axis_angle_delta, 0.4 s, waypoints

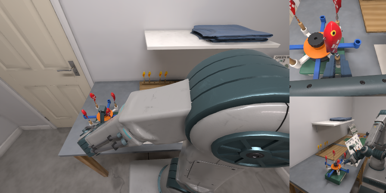R 316 304 145, 74 3 -67, 5 -100 1, 11. Base. Camera 6 146 616, 72 -4 -69, -5 -100 0

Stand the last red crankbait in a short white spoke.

position: 0.0 0.0 -0.5; rotation: 0.85 0.44 -0.30 0.6; gripper: 0.6
base: 0.0 0.0 0.0
